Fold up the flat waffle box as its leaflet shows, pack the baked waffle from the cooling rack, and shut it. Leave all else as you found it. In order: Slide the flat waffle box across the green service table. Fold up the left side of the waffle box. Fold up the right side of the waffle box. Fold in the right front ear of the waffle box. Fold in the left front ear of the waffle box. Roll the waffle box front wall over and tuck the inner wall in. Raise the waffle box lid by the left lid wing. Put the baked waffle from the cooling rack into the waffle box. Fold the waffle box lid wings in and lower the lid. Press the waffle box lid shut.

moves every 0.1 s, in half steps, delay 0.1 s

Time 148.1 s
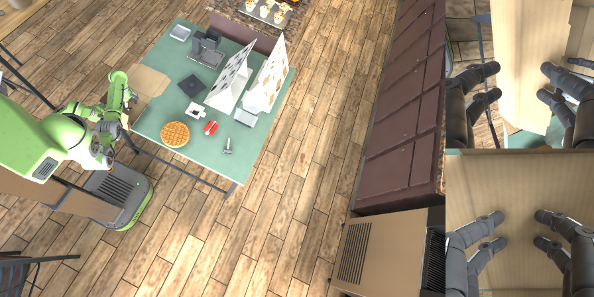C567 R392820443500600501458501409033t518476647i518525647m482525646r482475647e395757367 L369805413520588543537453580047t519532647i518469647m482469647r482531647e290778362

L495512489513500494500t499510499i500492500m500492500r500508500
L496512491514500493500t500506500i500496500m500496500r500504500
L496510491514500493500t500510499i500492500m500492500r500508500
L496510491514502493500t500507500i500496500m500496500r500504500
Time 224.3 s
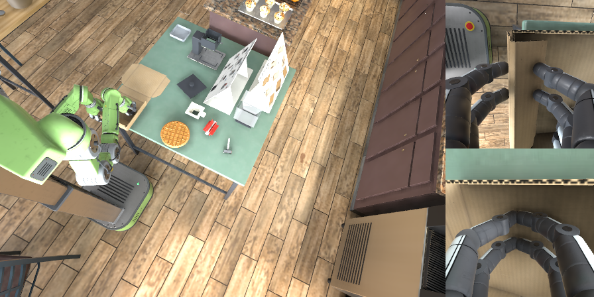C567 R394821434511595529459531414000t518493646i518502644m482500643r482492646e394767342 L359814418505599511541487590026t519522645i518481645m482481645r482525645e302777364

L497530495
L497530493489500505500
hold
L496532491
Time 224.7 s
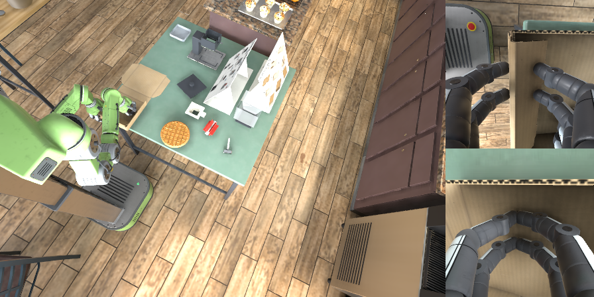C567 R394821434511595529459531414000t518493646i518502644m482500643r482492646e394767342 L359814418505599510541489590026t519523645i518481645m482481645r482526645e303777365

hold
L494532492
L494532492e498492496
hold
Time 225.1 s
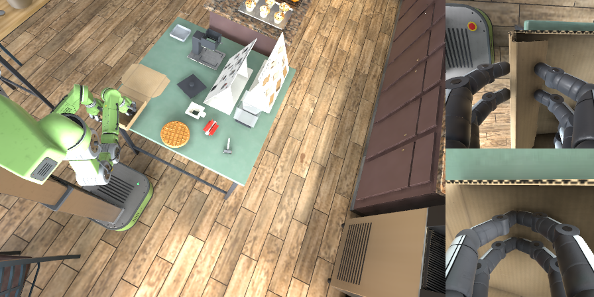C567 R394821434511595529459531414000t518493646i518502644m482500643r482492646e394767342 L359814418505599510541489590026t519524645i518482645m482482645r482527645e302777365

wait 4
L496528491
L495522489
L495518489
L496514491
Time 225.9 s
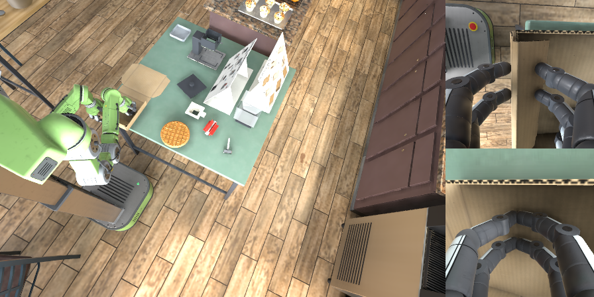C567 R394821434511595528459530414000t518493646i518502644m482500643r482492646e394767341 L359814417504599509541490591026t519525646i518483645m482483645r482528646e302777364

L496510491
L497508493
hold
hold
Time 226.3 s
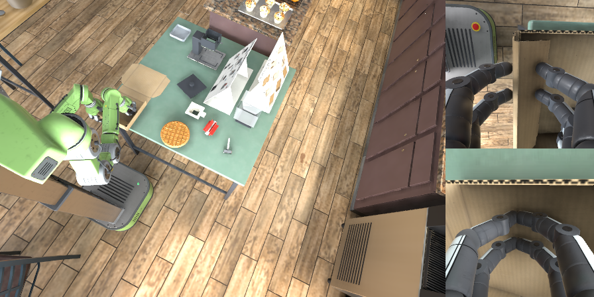C567 R394821434511595528459530414000t518493646i518502644m482500643r482492646e394767341 L358813417503600508541492591025t519525646i518484645m482484644r482528646e302776365

L497510495
hold
hold
Lm500501500
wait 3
L497512495
hold
L497514493
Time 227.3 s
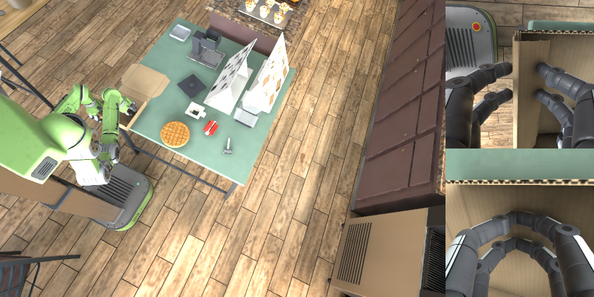C567 R394821434511595528459530414000t518493646i518502644m482500643r482492646e394767341 L358813416503600507541492591025t519525646i518484645m482484645r482528646e302776365

L497516493
L497516493
L497518493
hold
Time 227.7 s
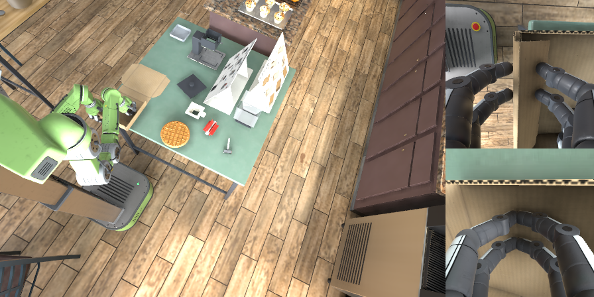C567 R394821434511595528459530414000t518493646i518502644m482500643r482492646e394767341 L358814416504600508541491591025t519525646i518484645m482485645r482528646e302776364

L497520493
L496520491
L496522491
hold
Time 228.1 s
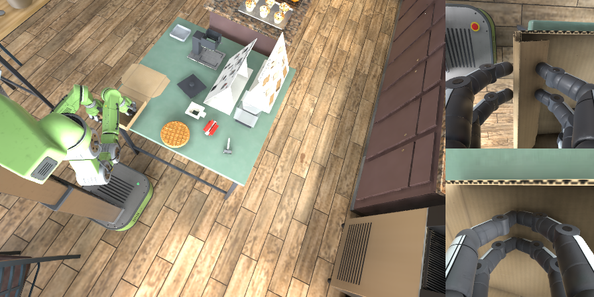C567 R394821434511595528459530414000t518493646i518502644m482500643r482492646e394767341 L358814416504600509541491591025t519525646i518484645m482485645r482527646e302776364

hold
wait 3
L495512494t500497500r500495500
L495504494496500502500t500499500r500499500
L493500490498500501500t500501500i500499500m500499500r500501500
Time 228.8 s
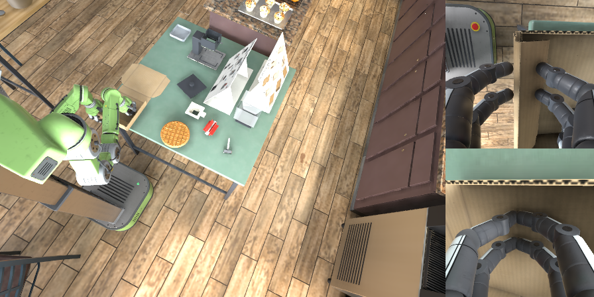C567 R394821434511595528459530414000t518493646i518502644m482500643r482492646e394767341 L358814416504600508541491591026t518526646i518485645m482485645r482528646e302776364

L493496486500500500500t500499499m500499500r500499499
L492492484502500499500t500498499i500498500m500498500r500499499
L492490484t500497499i500498500m500498500r500498499
L493494486502500499500t500503500i500490501m500490501r500504500
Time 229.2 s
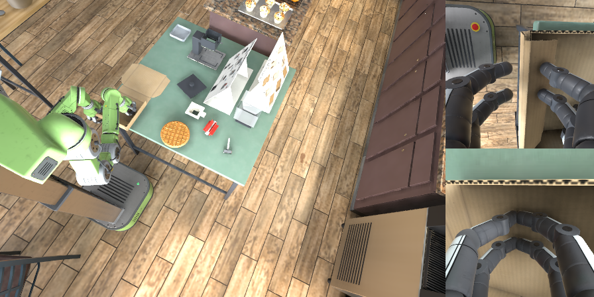C567 R394821434511595528459530414000t518493646i518502644m482500643r482492646e394767341 L357811413505599511542488590032t518531647i518483645m482484645r482532646e299776362

L494496487502500499500t500509500i500481502m500481502r500510500
L496498491502500499500t500510500i500482502m500482502r500511500
L497498495502500499500t500508499i500487501m500487501r500509500
L499500498m500493500r500506500
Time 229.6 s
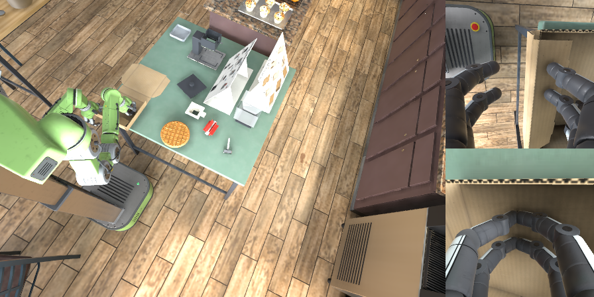C567 R394821434511595528459530414000t518493646i518502644m482500643r482492646e394767341 L356810411506599513542486590057t518540647i518467647m482467647r482542646e296775360

Le491490495
L501506502t500496500r500496500
L501508502t500495501i500499500
L501510502t500495501
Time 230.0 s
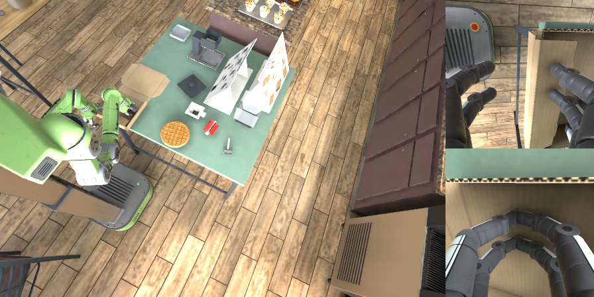C567 R394821434511595528459530414000t518493646i518502644m482500643r482492646e394767341 L355810411506599513541485590062t518541646i518463647m482462646r482546646e295775359

L501512502r500494500
L500514500
L499516498
L499516498r500495500
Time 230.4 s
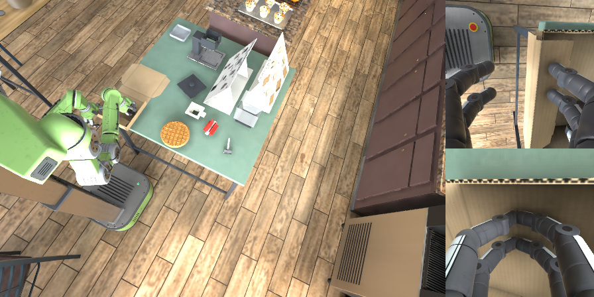C567 R394821434511595528459530414000t518493646i518502644m482500643r482492646e394767341 L356811411506599514541484590062t518541647i518463647m482462646r482544646e295775359

L499518498i500505499m500505499
L500518500t500492499i500510499m500510499r500491500
L500516500m500509499
hold
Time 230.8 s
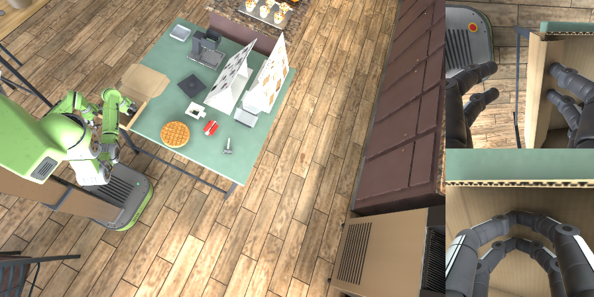C567 R394821434511595528459530414000t518493646i518502644m482500643r482492646e394767341 L356813411506599514542484590054t518540646i518470646m482470646r482541646e294776359

hold
hold
L498512496
L498514496
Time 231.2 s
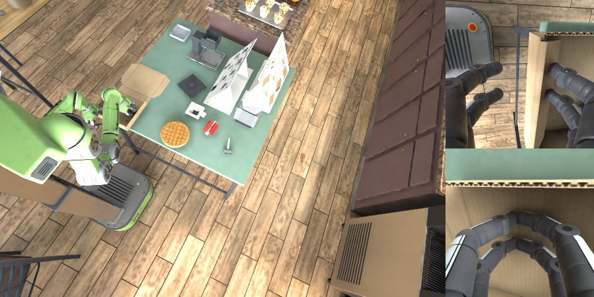C567 R394821434511595528459530414000t518493646i518502644m482500643r482492646e394767341 L356813411506599514542484590051t518540646i518472646m482472645r482541646e294776359

L498516496t500496500i500498500m500498500r500496500
L498516496t500497500i500496500m500497501r500498500
L498518496t500498500i500495500m500495501r500499500
L498520496t500498500i500495500r500500501
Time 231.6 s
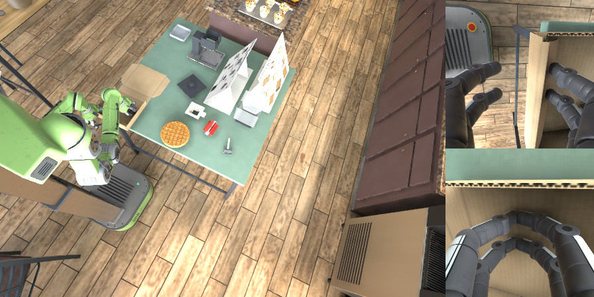C567 R394821434511595528459530414000t518493646i518502644m482500643r482492646e394767342 L356814411507599515541484590056t519541646i518469646m482469646r482542646e293776358

L498522496t500498500m500496500r500500501
L497520495t500494500i500502500m500502499r500495500
L497520495t500491500i500505499m500505499r500490499
L497520495t500490500
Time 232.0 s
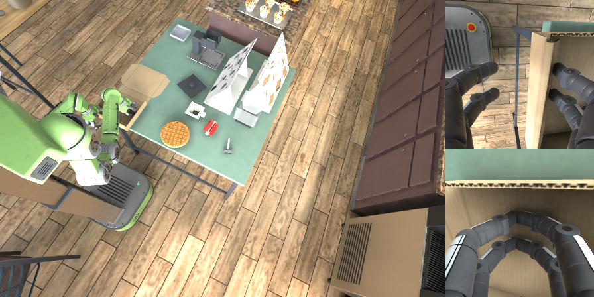C567 R394821434511595528459530414000t518493646i518502644m482500643r482492646e394767341 L356816410507599515541483589059t519543646i518469646m482469646r482544646e293776358

L497520495
L497522495t500490500i500502500m500502500
Li500503500m500503500r500488500
Lt500489500i500504500m500504500r500487500
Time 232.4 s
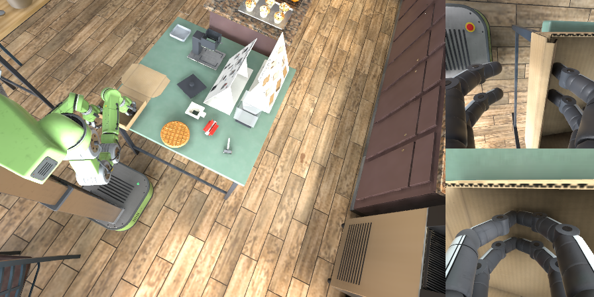C567 R394821434511595528459530414000t518493646i518502644m482500643r482492646e394767341 L356816411507598516541483589055t519543646i518472645m482472645r482543646e292776358

Lt500488499i500505499m500505499r500486499
hold
Lt500492500i500497501m500497501r500492501
L497516495t500494500i500493501m500493501r500495501
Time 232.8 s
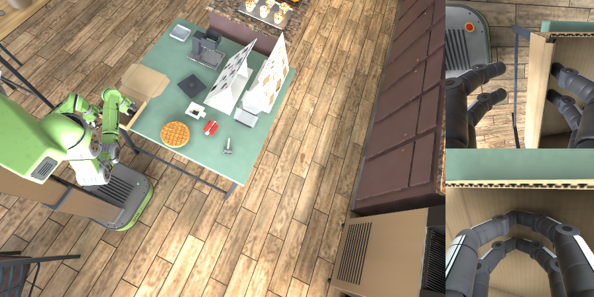C567 R394821434511595528459530414000t518493646i518502644m482500643r482492646e394767341 L356816411507598516541482589049t519541646i518476644m482476645r482542645e292776358

L498516496t500496500i500492501m500491501r500497501
L499516503i500493501m500493501r500497501
L501516506i500496501
L503516505t500492500i500503500m500503500r500491500
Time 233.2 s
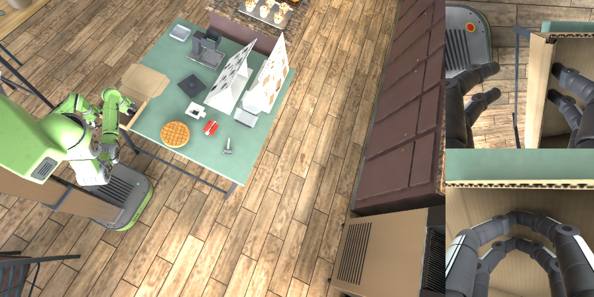C567 R394821434511595528459530414000t518493646i518502644m482500643r482492646e394767341 L356817412507599515542484590059t519542646i518468646m482467646r482544646e294777359

L503514505t500488499i500511498m500511498r500484498
L501514502t500484498i500516496m500516496r500479497
L498514496t500490499i500508498m500508498r500486499
L496514491t500495500i500498501m500498500r500494500
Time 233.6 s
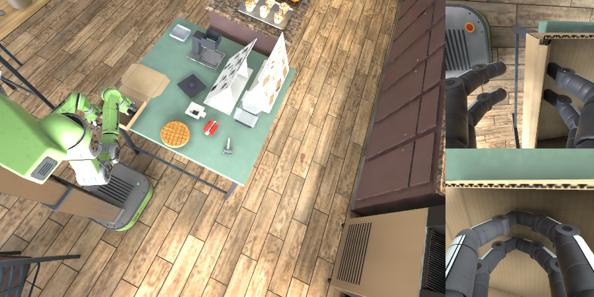C567 R394821434511595528459530414000t518493646i518502644m482500643r482492646e394767341 L357818413507599515542484590041t519536645i518479644m482479644r482537646e295777359

L494514487t500499500i500491502m500491502r500498500
L493514486t500500501i500490502m500490502r500499500
L494512487t500499500i500492501m500492501r500499500
L494512487i500494501m500494501r500498500
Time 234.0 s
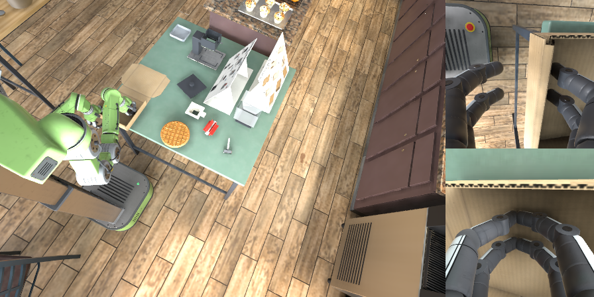C567 R394821434511595528459530414000t518493646i518502644m482500643r482492646e394767341 L356818411507599515541484590054t519542646i518472645m482471646r482542646e293777358

L494512487m500497500
L494512487t500490500i500504500m500504500r500489500
L495512489t500481499i500515497m500515497r500477498
L494510487t500471495i500528491m500527491r500463493
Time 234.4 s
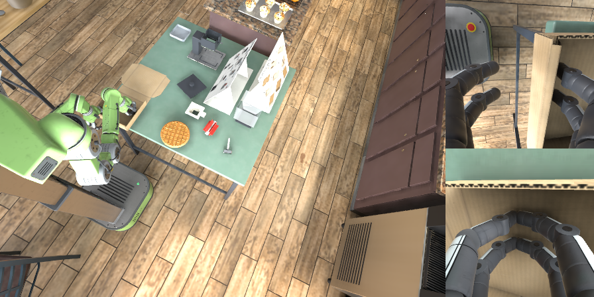C567 R394821434511595528459530414000t518493646i518502644m482501643r482492646e394767341 L356818410507599515541483589057t519545646i518472646m482472645r482546646e292776358

L493510486t500466493i500530488m500530488r500456489
Lt500476495i500514495m500514495r500467493
L490512489496498502500t500484497i500500502m500501502r500477495
Lt500494499i500490506m500489507r500488498
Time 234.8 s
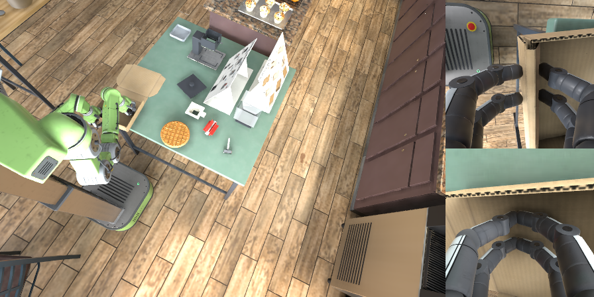C567 R394821435511595528459530414000t518493646i518502644m482501643r482492646e394767342 L356818410507599515542483589016t518527644i518495638m482495638r482530645e292776358

Lt500497501i500487506m500486507r500492500
Lt500499500i500488504m500487504r500495500
Lt500499501i500490503m500490503r500496500
L493510495t500498500i500495501m500495501r500497500
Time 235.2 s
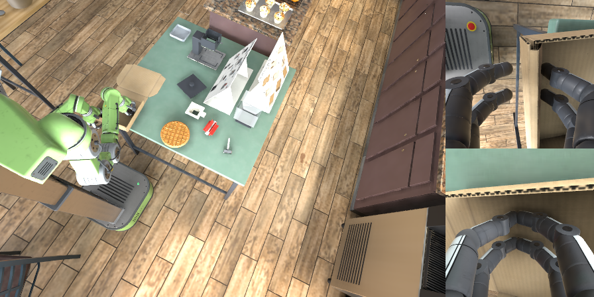C567 R394821435511595528459530414000t518493646i518502644m482501643r482492646e394767342 L355818409507599515541483589034t518531646i518481644m482481644r482535646e291776357

L500508500495498503500i500501501m500502501r500494500
L505504506493498503500t500488498i500513497m500514497r500482497
L507504510489488505500t500479494i500526490m500526490r500469491
L506506513489480505500t500472490i500533483m500533483r500460485
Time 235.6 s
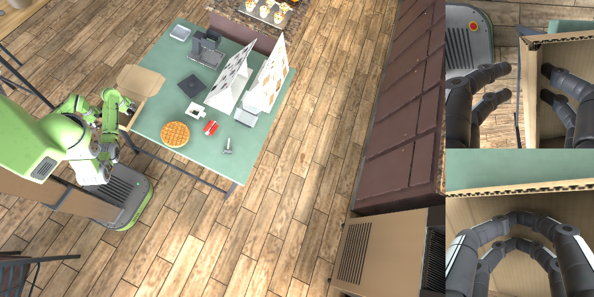C567 R394821435511595528459530414000t518493646i518502644m482501643r482492646e394767342 L356818410506599513540486590027t518529646i518486644m482486644r482531646e292776358

L505508511489484505500i500524486m500524486
L503504512491494504500t501477491i500522488m500522489r500469487
L502504514493498503500i500523488m500523488
L505506515495498503500i500524487m500525486r500472488
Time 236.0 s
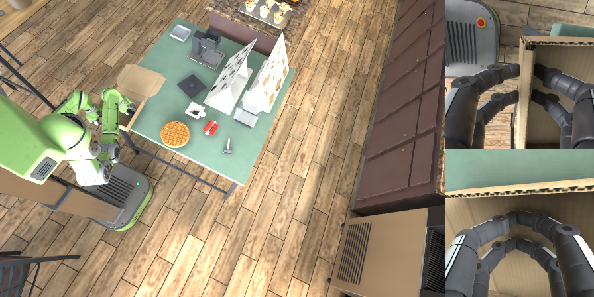C567 R394821435511595529459530414000t518493646i518502644m482501643r482492646e394767342 L356818411503600506533493594010t518520644i518494641m482494641r482520644e298777361

L505508515496498502500i500525486m500526485
hold
L504508513i500526485m500525486r500475489
hold
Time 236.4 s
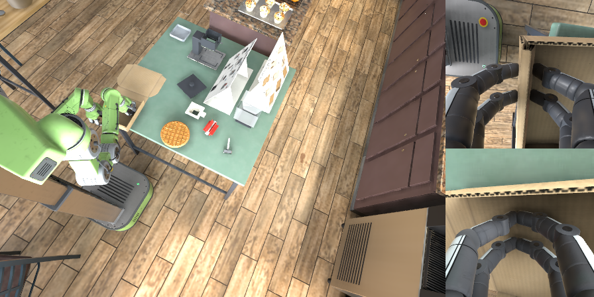C567 R394821435511595529459531414000t518493646i518502644m482500643r482492646e394767342 L357818412502600504533495594010t518519644i518494641m482493641r482519644e300777362

L503508512i500525486r500472486
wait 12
L503506510
L502504508
L501502506
R504530494 L500500504
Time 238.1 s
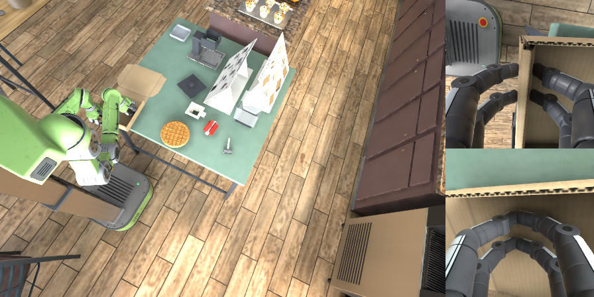C567 R394821435511595529459531414000t518493646i518502644m482500643r482492646e394767342 L357818412502600504533495594010t518519644i518494641m482493642r482519644e300777362

R504526494 L499500503
R503520492 L499498503
R504514494 L498498501
R504506494
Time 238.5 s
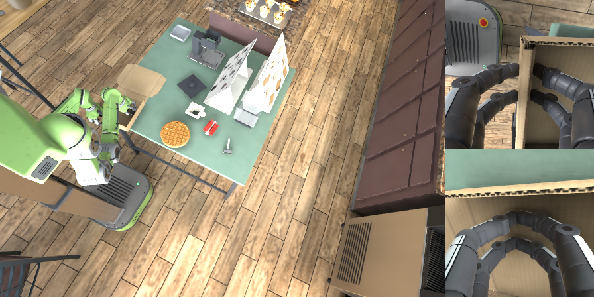C567 R394821435511595528459530414000t518493646i518502644m482500643r482492647e394767342 L357818412502600504533496594010t518520644i518494642m482493642r482519644e299776362

R503498492
R502488490496500500500i500470479m500471480 L500498500
R500476491496500500500t500520489i500478486m500479487r500530482
R497470490496500500500t500507496i500494497m500496498r500513493
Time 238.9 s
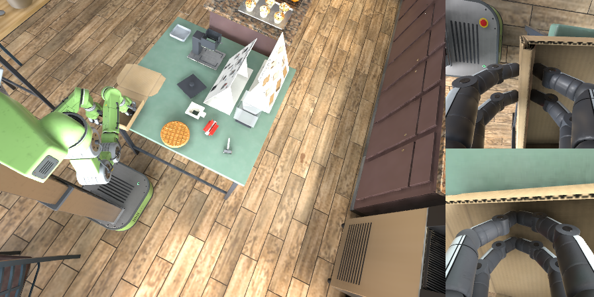C567 R394820434511596526459528413000t518493646i518502644m482500643r482492647e394766342 L357818412502600504533496594010t518520644i518494642m482494641r482519644e299776362

R496470491496500500500t500496500i500509502m500511503r500497499 L500500500
R496470491496500502500t500497500i500508502m500509503r500498499
R497472490496500502500t500493500i500511502m500512502r500494500 L500498504
R498472487495500503500t500497500i500505501m500505501r500496500 L502498508500502500500
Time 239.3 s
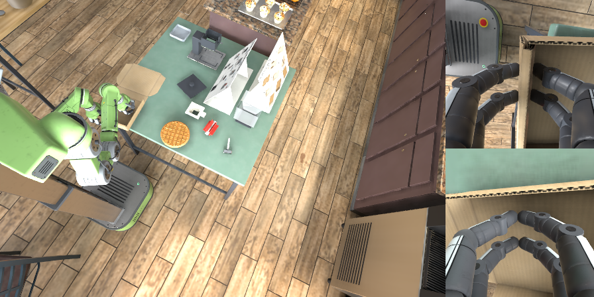C567 R394814432510597523459525413001t518490646i518507645m482507645r482491646e394764342 L357818412502600504532496595010t518520644i518494642m482494641r482519644e299776362

R497474484493500503500t500493501i500508501m500509501r500492501 L503498510
R496478478490500503500t500497500i500503500m500503500r500497500 L502498508500502500500
R494480474490500503500t500492500i500508500m500508500r500492500 L503498512501504502500
R492480475491500504500t500498500i500502500m500502500r500498500 L503498516
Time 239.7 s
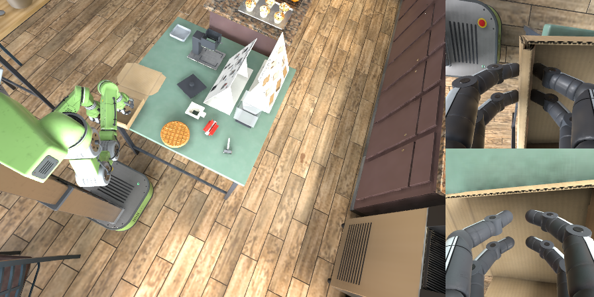C567 R393808429508598519458520412016t518484647i518515646m482516647r482484647e394762342 L357817414502600504534496594009t519520644i518494642m482494641r482520645e301776363

R491480476491500504500t500494500i500507500m500507500r500493500 L505498515500504500500
R492482473491500504500t500498500i500503500m500503500r500497500 L505500515
R493486477493500503500t500492500i500508500m500508500r500492500 L505500515500504500500t500479491m500523487r500470485
R493492481493500503500t500498500i500503500m500502500r500498500 L505500515500504500500
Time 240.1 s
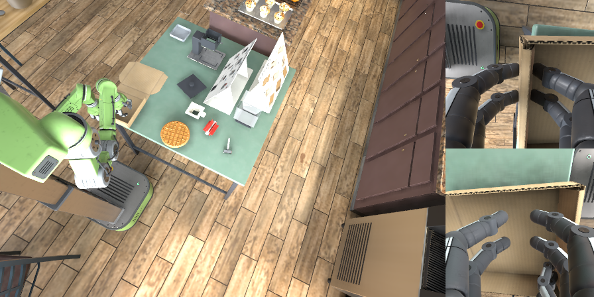C567 R391804423505599512458513410027t518478647i518521646m482522646r482478647e395759341 L358817418502600504536496593009t519520644i518494642m482494641r482520645e304776366

R494498483t500493500i500507500m500507500r500493500 L505498515500504500500
R494502483496500502500t500498500i500503500m500503500r500497500 L506498517
R494504483496500502500t500494500i500506500m500506500r500494500 L506498517500504500500
R494504483495500503500t500498500i500502500m500502500r500498500 L505498515
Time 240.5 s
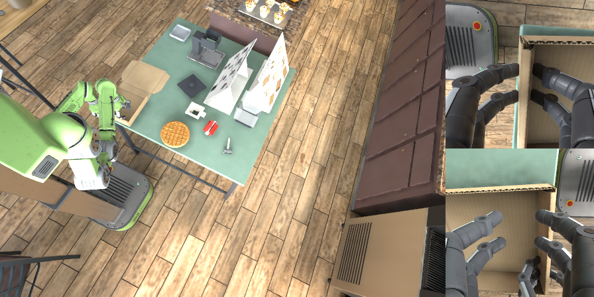C567 R390803419503600509457510410039t518472647i518527646m482527647r482473647e395758340 L359817422502600503539496592009t518519645i518494642m482494642r482519645e306776368

R494504483t500496500i500504500m500504500r500496500 L505500515500504500500
R494504483496500502500t500498500 L505500515
R494504483496500502500t500497500i500504500m500504500r500496500 L502500508
R495504485496500500500 L501502502
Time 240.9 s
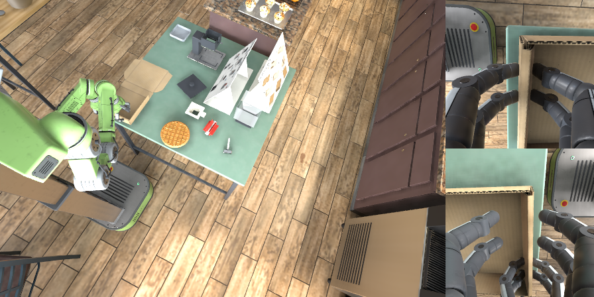C567 R389804416502600506457506410047t518469647i518531647m482531647r482469647e395758338 L361817426502600503541496591009t518519645i518494642m482494642r482519645e309776371

R497504488 L499502498
R497506493 L499502498
hold
R499502498
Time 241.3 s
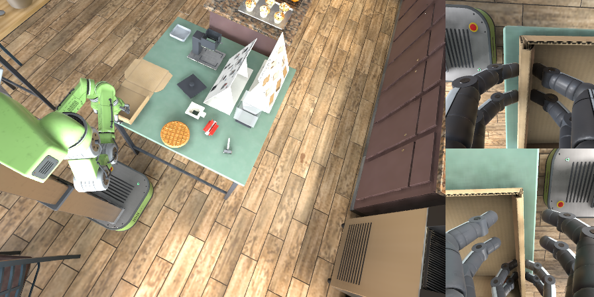C567 R388806414502600504457504410050t518467647i518533646m482533647r482467647e395758337 L361818426502600503541496591009t518519645i518494642m482494642r482519645e309776371

hold
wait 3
L498498496
L497496495
L497496493
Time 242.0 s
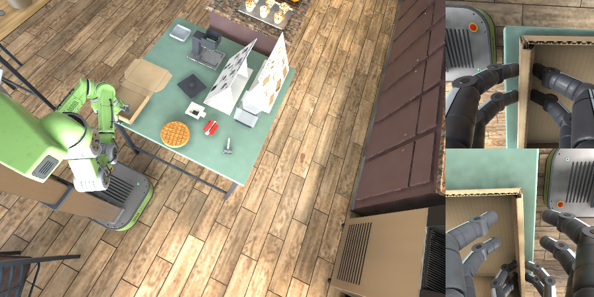C567 R388806414502600504457504410050t518467647i518533646m482533647r482467647e395758337 L360818426502600503541496591009t518519645i518494642m482494642r482519645e308776370

hold
hold
hold
R497508499
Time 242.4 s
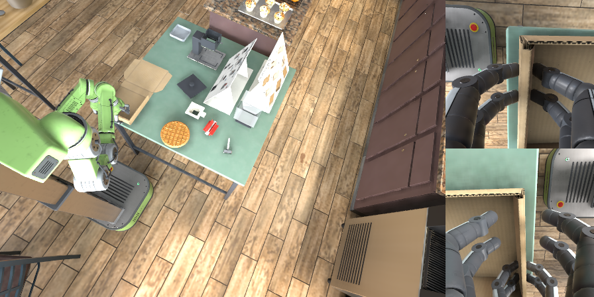C567 R388806414502600504457504410050t518467647i518533646m482533647r482467647e395758337 L360817425502600503541496591009t518519645i518494642m482494642r482519645e308776370

R494518501501498502500
R493522503
R495520503
R495520503500498500500
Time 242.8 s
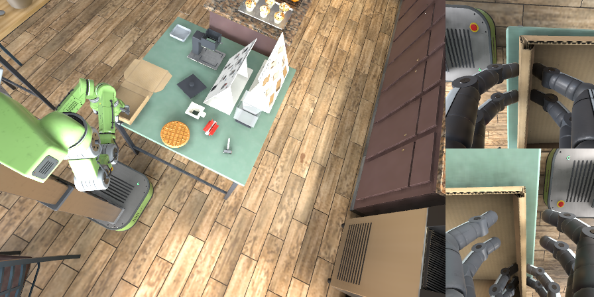C567 R387809415501600504458504409050t518467647i518533646m482533647r482467647e395760337 L360817425502600503541496591009t518519645i518494642m482494642r482519645e308776370

R493520503t500501500m500499500r500501500
R495524503t500505499i500494499m500493499r500507499
R497526499t500502500i500498500m500498500r500502500
R499526498t500505499i500493499m500493499r500507499
